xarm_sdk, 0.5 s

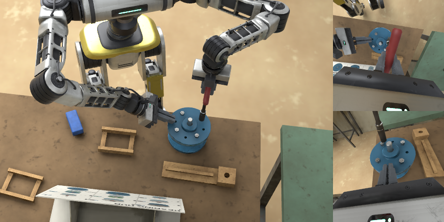R 357 84 896, 25 80 -55, 95 -30 0, 3. L 388 185 1079, 0 1 -100, 46 89 0, 17. Base. Camera 1249 -288 2466, -50 20 -84, 28 96 6
right.set_servo_cartesian([357.5, 83.5, 895.7, 179.5, -56.7, 73.1])
right.set_gripper_position(24)
left.set_servo_cartesian([387.7, 184.6, 1079.4, 179.7, -0.2, 152.6])
left.set_gripper_position(134)
base.move(0.0, 0.0, 0.0)

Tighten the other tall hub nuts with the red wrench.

right.set_servo_cartesian([357.0, 82.6, 889.9, 179.9, -55.9, 72.8])
right.set_gripper_position(51)
left.set_servo_cartesian([396.1, 179.3, 1083.0, 179.7, -0.2, 173.0])
left.set_gripper_position(3)
base.move(0.1, -0.1, 0.0)
